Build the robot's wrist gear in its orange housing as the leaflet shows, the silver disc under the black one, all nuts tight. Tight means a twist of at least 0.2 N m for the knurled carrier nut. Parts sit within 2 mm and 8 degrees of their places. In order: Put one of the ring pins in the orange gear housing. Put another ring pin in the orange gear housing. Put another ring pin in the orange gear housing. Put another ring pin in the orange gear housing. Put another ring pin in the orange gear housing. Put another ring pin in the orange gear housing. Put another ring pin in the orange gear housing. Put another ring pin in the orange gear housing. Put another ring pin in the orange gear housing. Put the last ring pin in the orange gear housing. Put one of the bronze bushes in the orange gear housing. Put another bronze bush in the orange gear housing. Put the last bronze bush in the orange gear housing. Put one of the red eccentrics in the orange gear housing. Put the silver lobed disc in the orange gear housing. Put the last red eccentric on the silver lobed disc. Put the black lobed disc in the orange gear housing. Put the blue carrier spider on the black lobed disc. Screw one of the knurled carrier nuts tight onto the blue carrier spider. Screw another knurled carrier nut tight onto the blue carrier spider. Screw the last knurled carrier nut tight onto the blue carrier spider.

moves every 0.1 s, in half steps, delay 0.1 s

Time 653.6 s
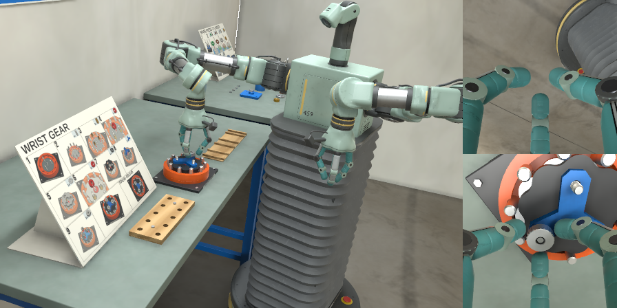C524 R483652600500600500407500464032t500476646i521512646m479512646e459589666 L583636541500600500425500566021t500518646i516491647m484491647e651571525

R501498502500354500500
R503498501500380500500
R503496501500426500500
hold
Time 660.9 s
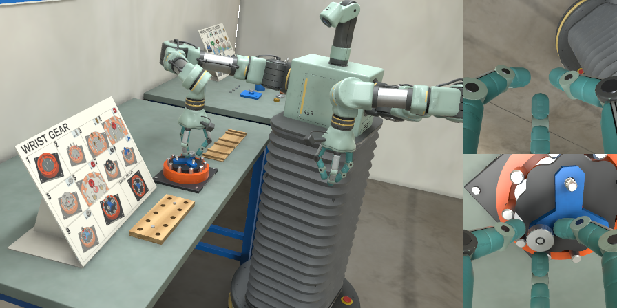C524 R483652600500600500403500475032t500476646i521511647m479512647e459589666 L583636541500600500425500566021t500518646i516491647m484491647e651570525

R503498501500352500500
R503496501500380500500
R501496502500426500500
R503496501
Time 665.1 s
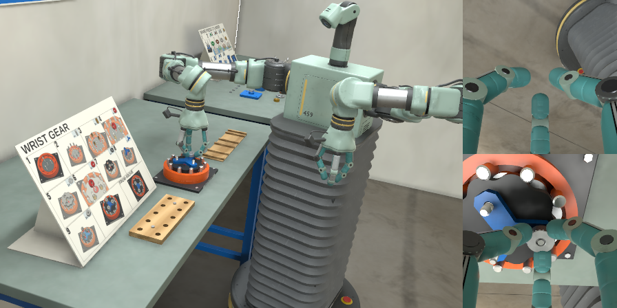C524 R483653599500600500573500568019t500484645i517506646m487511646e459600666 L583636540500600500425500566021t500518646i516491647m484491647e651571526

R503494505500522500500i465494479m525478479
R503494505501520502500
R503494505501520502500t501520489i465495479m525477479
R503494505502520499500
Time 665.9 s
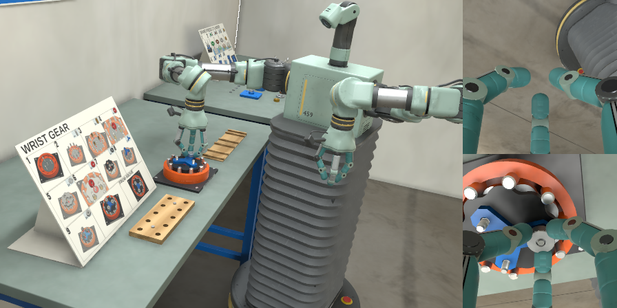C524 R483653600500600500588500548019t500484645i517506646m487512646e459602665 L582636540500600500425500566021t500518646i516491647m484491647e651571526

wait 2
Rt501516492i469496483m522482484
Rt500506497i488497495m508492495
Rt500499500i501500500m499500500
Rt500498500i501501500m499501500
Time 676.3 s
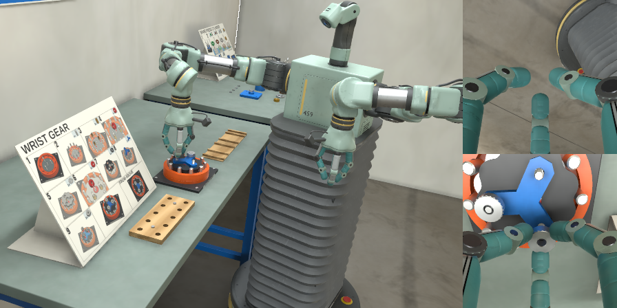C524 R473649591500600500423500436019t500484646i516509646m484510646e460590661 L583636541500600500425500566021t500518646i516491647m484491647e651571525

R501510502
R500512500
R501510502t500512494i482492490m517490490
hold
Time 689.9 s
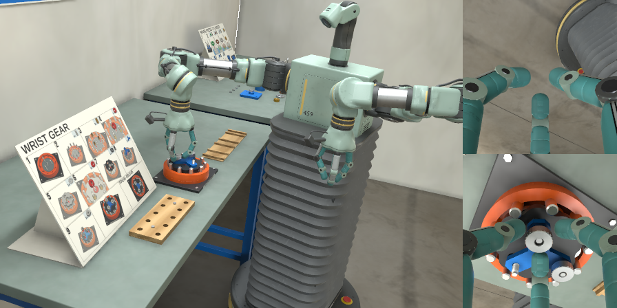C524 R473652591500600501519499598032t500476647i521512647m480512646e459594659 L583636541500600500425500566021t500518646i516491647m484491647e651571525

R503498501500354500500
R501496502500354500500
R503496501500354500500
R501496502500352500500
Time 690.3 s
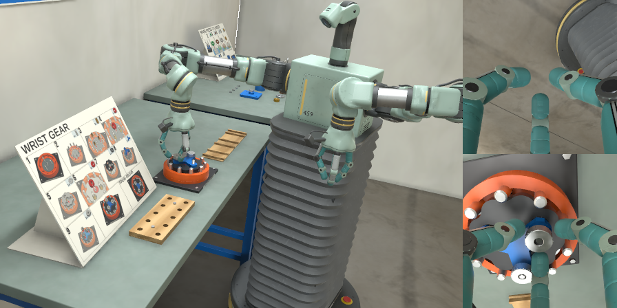C524 R473652590500600500437500578032t500476647i521512647m480512646e460591660 L583636541500600500425500566021t500518646i516491647m484491647e651571525

R503496501500352500500
R503498501500352500500
R503498501500354500500
R503498501500354500500
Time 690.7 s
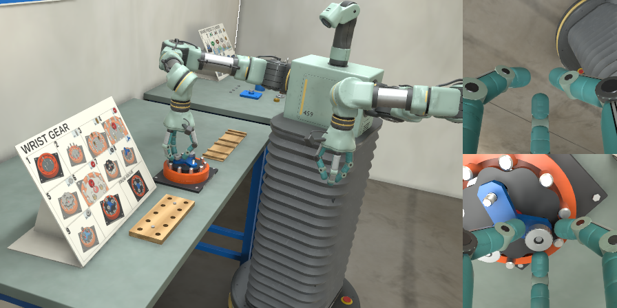C524 R473652590500600500400500501032t500476647i521512647m480512646e460587660 L583636541500600500425500566021t500518646i516491647m484491647e651571525

R501496502500354500500
R503496501500362500500
R503496501500402500500
hold
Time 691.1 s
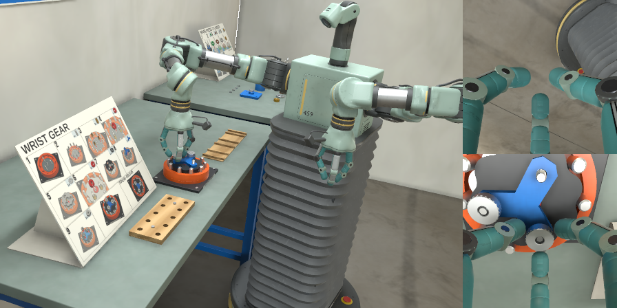C524 R473652590500600500435500424032t500476647i521512647m480512646e460584660 L583636541500600500425500566021t500518646i516491647m484491647e651571525

R501496502500484500500
R501498502
hold
Rt500504500i496497500m503498501
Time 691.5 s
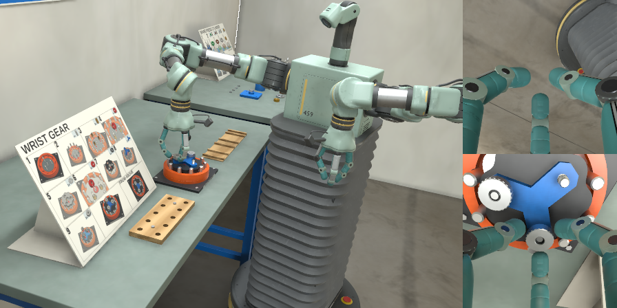C524 R473652590500600500454500411032t500476647i521512647m480512646e461584660 L583636541500600500425500566021t500518646i516491647m484491647e651571525

R504498503500502500500t500505500
R504496503500510500500t500505500i495497500m504498500
R504496503500550500500t500505500i495497500m505497500
R501496502500596500500t500505500i499500500m505497500
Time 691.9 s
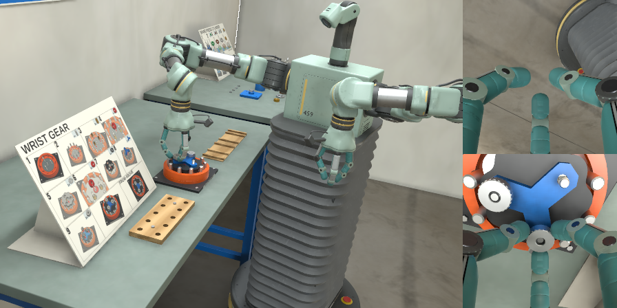C524 R473652591500600500451500413024t500481647i517510647m483510647e461584660 L583636541500600500425500566021t500518646i516491647m484491647e651571525

R501498502500632500500t500501499i497498498m502499499
R500498500500644500500t500506497i489495494m508495495
R500498500500646500500t500512494i481491490m514491491
R501498502500646500500t500516492i478489488m518489489
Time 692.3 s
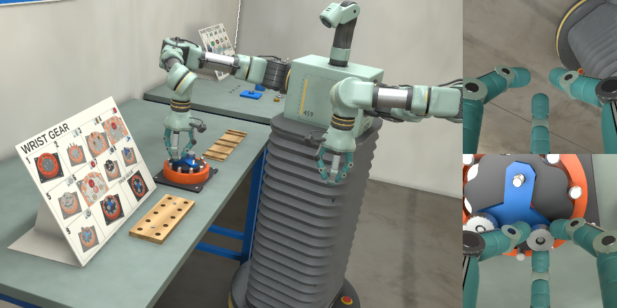C524 R473652591500600500405500470021t500482647i517509647m485509646e460586660 L583636541500600500425500566021t500518646i516491647m484491647e651571525

R501496502498646501500i479490489m517490490
R501496502499646503500
R501496502501646502500
R501496502500646500500
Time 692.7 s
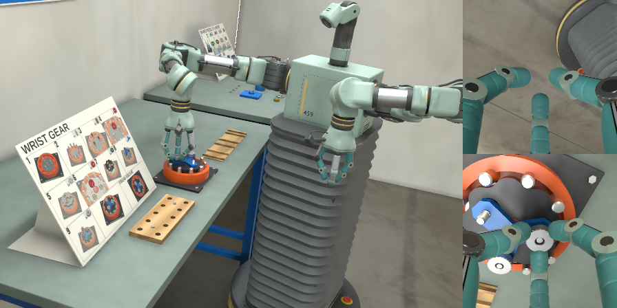C524 R473652590500600500415500553020t500482646i516508646m485508646e460590660 L583636541500600500425500566021t500518646i516491647m484491647e651571525

R501496502500648500500
R501496502500648500500
R501496502500646500500
R501496502500646500500
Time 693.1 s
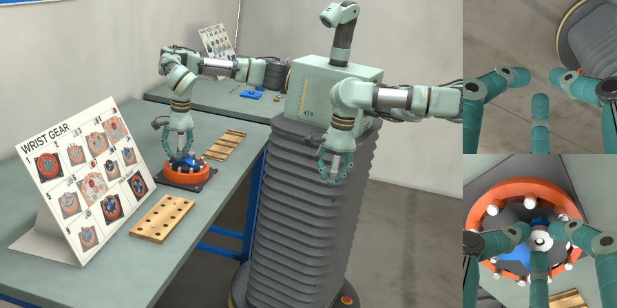C524 R473652590500600500487500599020t500482646i516508646m484508646e459593660 L583636541500600500425500566021t500518646i516491647m484491647e651571525

R501496502500646500500
R501496502500646500500m519491490
R501496502501646502500
R502496504501646502500
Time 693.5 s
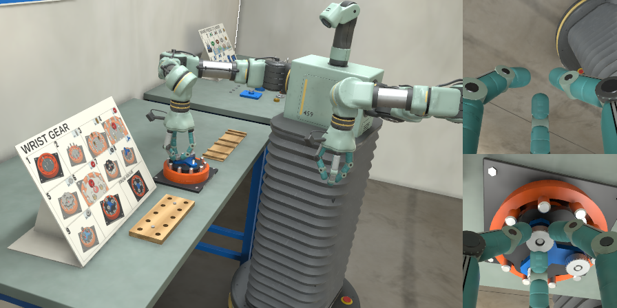C524 R473652590501600500568500574019t500483646i516509647m484508646e459597660 L583636541500600500425500566021t500518646i516491647m484491647e651571525

R502496504500646500500
R502496504500646500500
R501496502500646500500
R503496501500646500500t500514493m520491489
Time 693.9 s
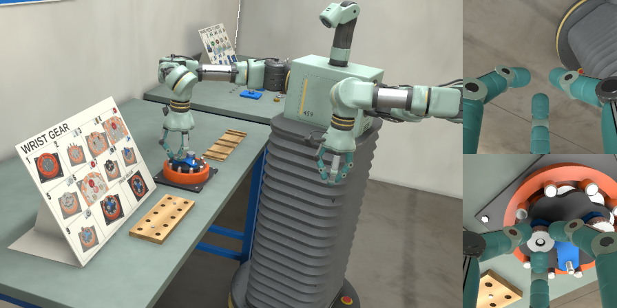C524 R473652591500600500600500496019t500483646i516509647m484509647e459602660 L583636540500600500425500566021t500518646i516491647m484491647e651571525

R503496501500646500500
R503496501500646500500
R503496501500646500500
R503496501500646500500
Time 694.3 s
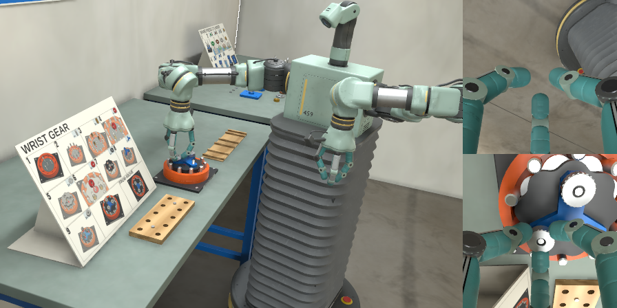C524 R473652591500600500561499421020t500483646i516509647m485509647e460606659 L583636541500600500425500566021t500518646i516491647m484491647e651571525

R503496501500646500500
R501496502500638500500
R501496502500598500500
R501496502500552500500
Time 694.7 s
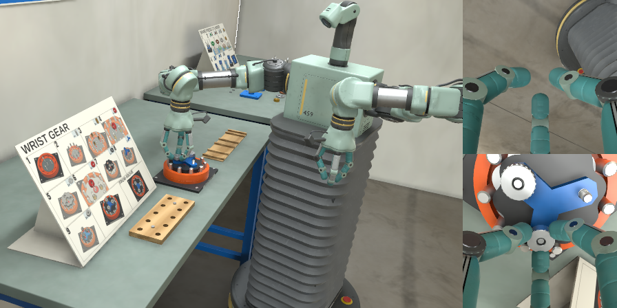C524 R473652591500600499481499402019t500483646i517508647m485509646e460612658 L583636541500600500425500566021t500518646i516491647m484491647e651571525

hold
Ri478491488m518490489
hold
Rt500510495i483493491m514492492
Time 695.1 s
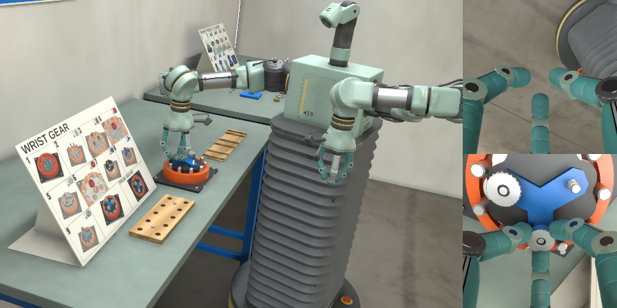C524 R473652591500600499467499405019t500483646i517509647m485509646e461613658 L583636541500600500425500566021t500518646i516491647m484491647e651571525

R501496502501498502500t500504499i494497498m505497498
R501496502501488502500t500499500i501500500m500501500
R503496501501450502500t500498500i502500500m498501500
R503498501500404500500t500497500i502501500m497502500
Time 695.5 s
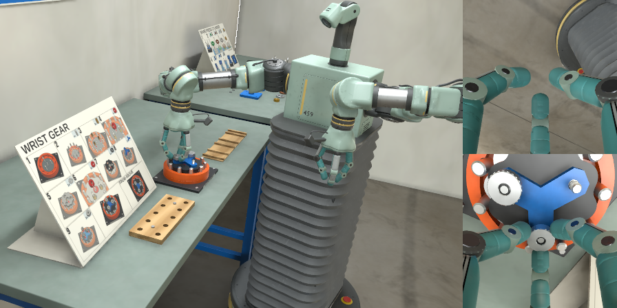C524 R473652591500600500471500404023t500481647i518510648m484510647e461613657 L583636541500600500425500566021t500518646i516491647m484491647e651571525

R503498501500370500500t500496500i503502500m497502500
R501498502500358500500t500496500m497502500
R501496502500356500500i502502499
R501496502500354500500
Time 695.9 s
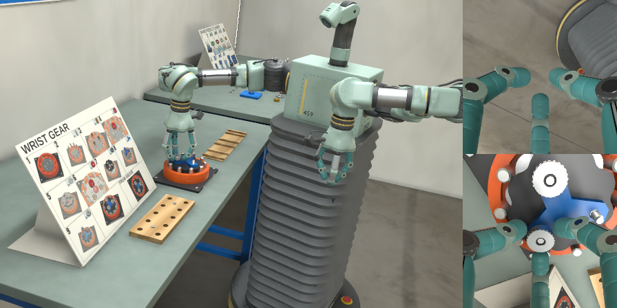C524 R473652591500600500543500410031t500477647i521511648m481512647e460608658 L582636541500600500425500566021t500518646i516491647m484491647e651571525

R503496501500354500500i500501499m499500500
R503498501500354500500
R503498501500354500500
R503498501500354500500
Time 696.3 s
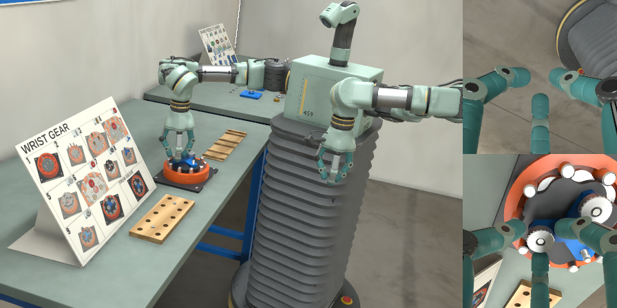C524 R473652591500600500597500475032t500476647i521512646m479512647e459603659 L583636541500600500425500566021t500518646i516491647m484491647e651571525

R501496502500354500500
R501496502500354500500
R501496502500354500500
R503496501500354500500
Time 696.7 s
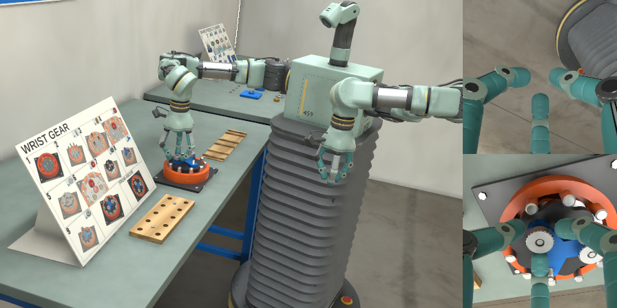C524 R473652591500600500581499558032t500476647i521512646m479512647e459598660 L583636541500600500425500566021t500518646i516491647m484491647e651571525

R503496501500354500500
R503498501500352500500
R503498501500352500500
R503498501498354501500
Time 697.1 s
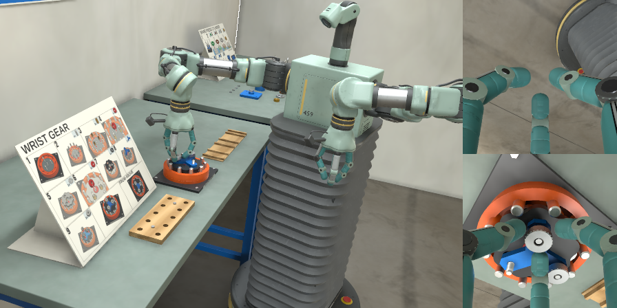C524 R473652591500600501507499600032t500476647i521512646m479512647e459594660 L583636541500600500425500566021t500518646i516491647m484491647e651571525

R503496501499354498500
R501496502500354500500
R501496502500354500500
R503498501500354500500
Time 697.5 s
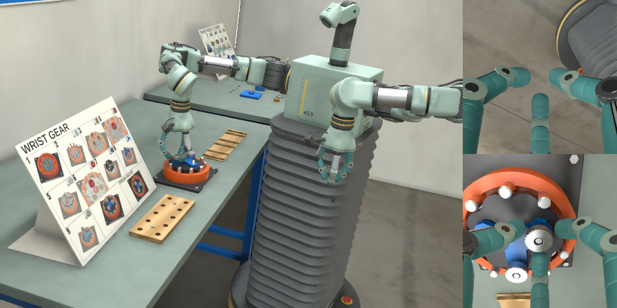C524 R473652591500600500428499569032t500476647i521512646m479512647e460591660 L583636541500600500425500566021t500518646i516491647m484491647e651571525

R504496503500354500500
R503496501500352500500
R503496501500354500500
R503498501500354500500
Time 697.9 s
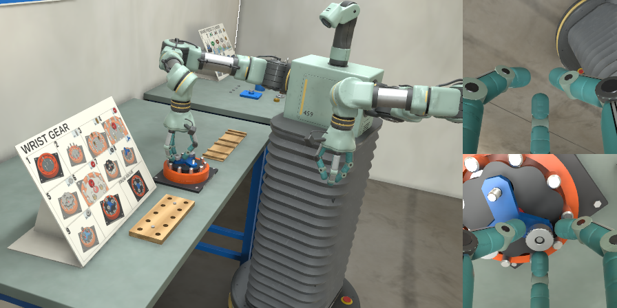C524 R473652591500600500401500489032t500476647i521512646m479512647e460587660 L583636541500600500425500566021t500518646i516491647m484491647e651571525

R501498502500354500500
R501498502500360500500
R501496502500402500500
R503496501500450500500
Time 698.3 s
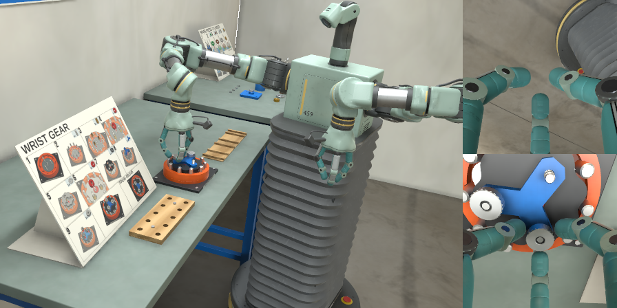C524 R473652591500600500443500418032t500476647i521512646m479512647e460584660 L583636541500600500425500566021t500518646i516491647m484491647e651571525

R503496501
R503498501500498500500
hold
Rt500504500i497498500m504498500
Rt500505500i496498500m505497500
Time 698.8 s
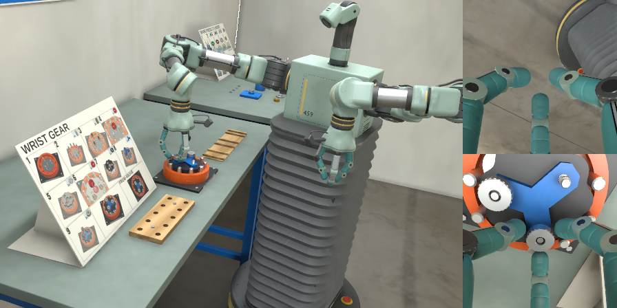C524 R473652591500600500454500411032t500476647i521512646m479512647e461584660 L583636541500600500425500566021t500518646i516491647m484491647e651571525

R501496502500510500500t500505500i496498500
R501496502500550500500t500505500i496498500m505497500
R501496502500596500500t500499500i496497500m505497500
R503498501500630500500t500502499i499499499m502499499
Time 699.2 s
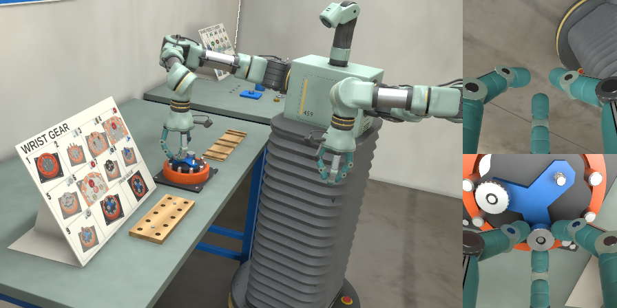C524 R473652591500600500441500419023t500481647i518510647m484509647e460584660 L583636541500600500425500566021t500518646i516491647m484491647e651571525

R503498501500644500500t500508496i491496495m508495495
R503498501500646500500t500515494i485493492m514490491
R503498501500646500500t500517492i481491490m518487488
R503496501500646500500
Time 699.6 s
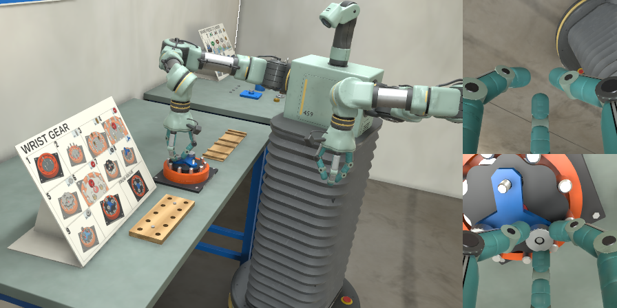C524 R473652591500600500400500490020t500482647i516509646m486510647e460587660 L583636541500600500425500566021t500518646i516491647m484491647e651571525

R501496502500646500500i483491491
R501496502501646502500m517486489
R501496502501646502500
R501496502501646502500
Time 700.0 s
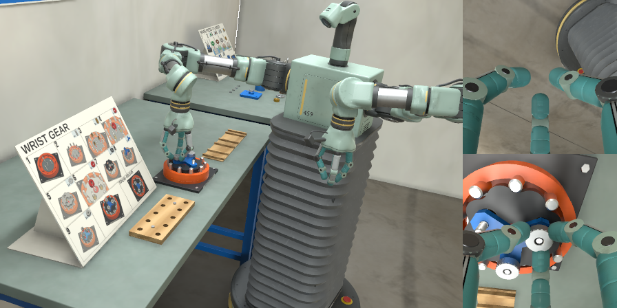C524 R473652591500600501428500570019t500482647i515508646m486509646e460590660 L583636541500600500425500566021t500518646i516491647m484491647e651571525

R501496502498646501500
R501496502498646501500
R501496502500646500500
R500496500500646500500
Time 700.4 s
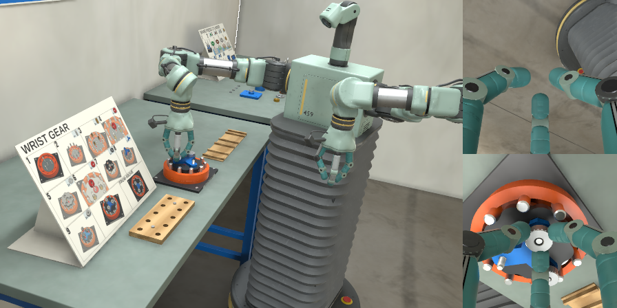C524 R473652591500600500507500600019t500482646i515509646m485509647e459594660 L583636541500600500425500566021t500518646i516491647m484491647e651571525

R500496500500646500500
R501496502501646502500i485492491m517485488
R501496502501646502500
R501496502500648500500
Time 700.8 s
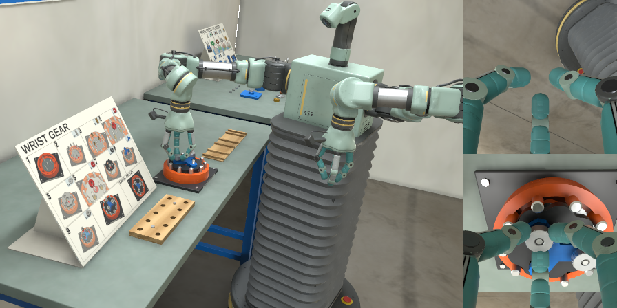C524 R473652591500600500581500559020t500482646i514509646m485509647e459598660 L583636541500600500425500566021t500518646i516491647m484491647e651571525

R501496502500648500500
R501496502500646500500
R501496502500646500500
R501496502500646500500i486490492
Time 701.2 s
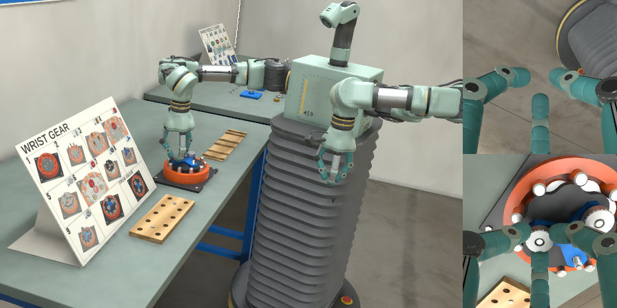C524 R473652590500600500597500475020t500482646i514510646m484509647e459603659 L583636541500600500425500566021t500518646i516491647m484491647e651571525

R501496502500646500500
R501496502500646500500
R501496502500646500500
R501496502500646500500
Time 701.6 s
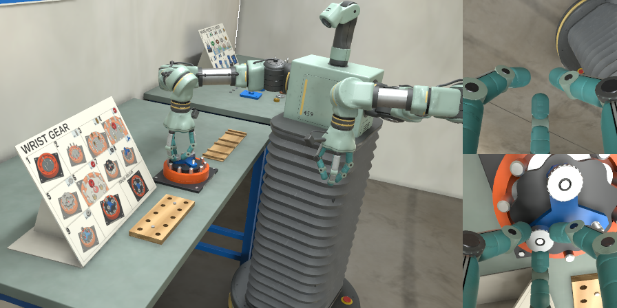C524 R473652590500600499543499410020t500482646i515510646m485509647e460608659 L583636540500600500425500566021t500518646i516491647m484491647e651571525

R501496502500638500500
R501496502500598500500
hold
hold
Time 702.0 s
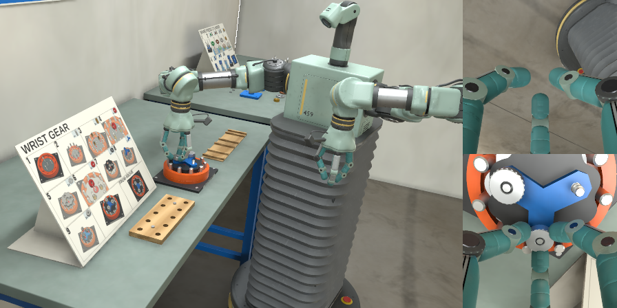C524 R473652590500600499472499404020t500482646i515509646m485509646e461612658 L583636540500600500425500566021t500518646i516491647m484491647e651571525

R501496502500502500500
hold
Rt500512495i488493494m514489492
Rt500504498i496497498m505496497
R501496502500488500500t500499500i501500500m499500500
R502496504500448500500t500498500i502501500m498501500
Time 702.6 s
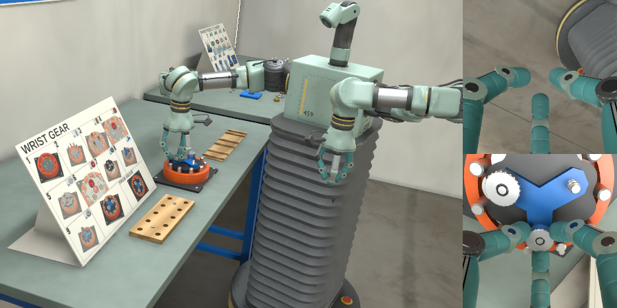C524 R473652590500600499468500405020t500481647i516509646m485510647e461613657 L583636541500600500425500566021t500518646i516491647m484491647e651571525

R502496504500404500500t500497500i502502500m497501500
R501498502500370500500t500497500i503502500m496502500
R503498501500358500500
R503498501500356500500
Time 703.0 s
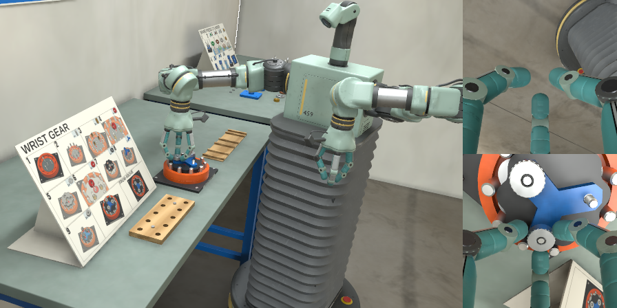C524 R473652591500600500513500401028t500478647i519512647m482511647e460610658 L583636541500600500425500566021t500518646i516491647m484491647e651571525

R503496501500354500500t500499500
R503496501500354500500m499500500
R503496501500354500500
R503498501500354500500
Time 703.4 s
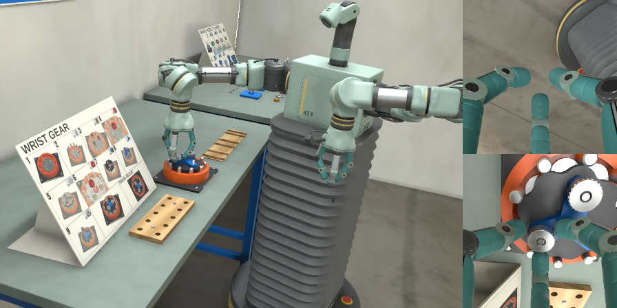C524 R473652591500600500584500446031t500476647i520512647m480512647e459604659 L583636541500600500425500566021t500518646i516491647m484491647e651571525

R501498502500354500500i501500500
R501498502500354500500
R501496502498354501500
R503496501500354500500
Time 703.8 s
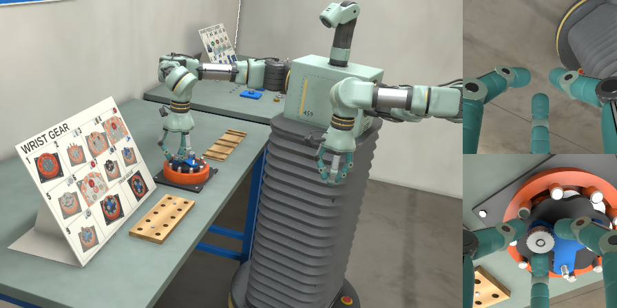C524 R473652591500600501595499530032t500476647i521512647m479512647e459599659 L583636541500600500425500566021t500518646i516491647m484491647e651571525

R504496503500354500500
R503498501500354500500
R503498501499354498500
R501496502500354500500
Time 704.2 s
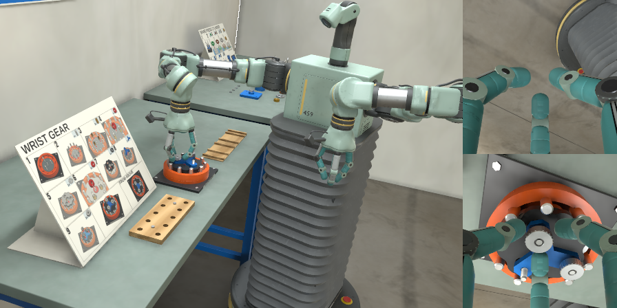C524 R473652591500600501538499592032t500476647i521512647m479512647e459595660 L583636541500600500425500566021t500518646i516491647m484491647e651571525

R501496502500354500500
R503496501500354500500
R503496501500354500500
R503496501500354500500
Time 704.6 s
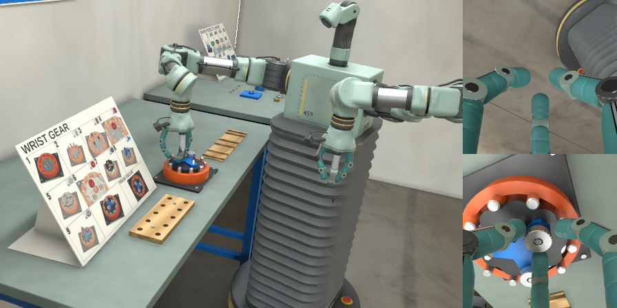C524 R473652591500600501454499589032t500476647i521512647m479512647e460592660 L583636541500600500425500566021t500518646i516491647m484491647e651571525

R503498501500354500500
R504498503500354500500
R501498502500354500500
R501496502499354498500
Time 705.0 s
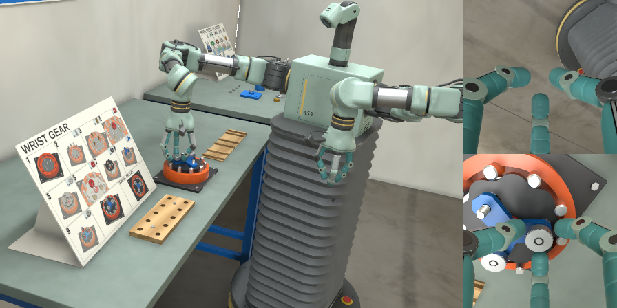C524 R473652590499600500402499522032t500476647i521512647m479512647e460588660 L583636541500600500425500566021t500518646i516491647m484491647e651571525

R501496502500354500500
R503496501500354500500
R503498501500362500500
R503496501500402500500
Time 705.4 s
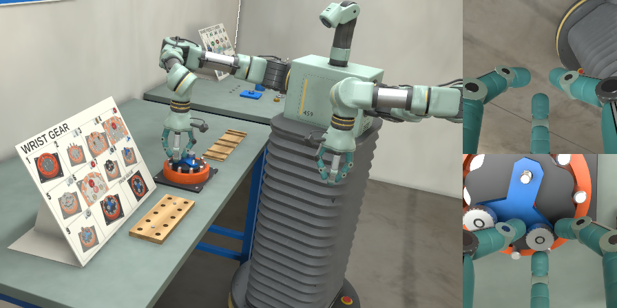C524 R473652591500600500421500439032t500476647i521512647m479512647e460585660 L583636541500600500425500566021t500518646i516491647m484491647e651571525

hold
R503496501500484500500
R503498501
hold
